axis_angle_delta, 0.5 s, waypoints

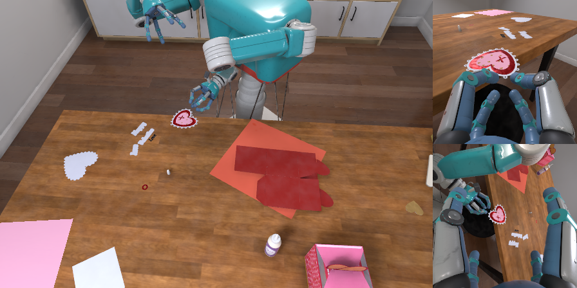R 413 -67 275, 4 78 -62, 100 -2 4, 126, tips 0 -73 123, 72 0 123, 0 72 123, -72 0 123. L 418 70 7, 96 11 -25, 25 -70 67, 26, tips 0 20 122, 20 0 121, 0 -20 121, -19 0 121. Camera 858 776 811, -37 -48 -79, -77 64 -3

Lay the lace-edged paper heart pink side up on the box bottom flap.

right position: 0.0 0.0 -0.1
left position: 2.2 0.3 -0.4; rotation: -0.02 0.91 0.41 0.2; gripper: 2.4; thumb: 0.0 -0.1 0.0; index: -0.4 0.0 -0.1; middle: 0.0 0.4 -0.1; ring: 0.3 0.0 -0.1
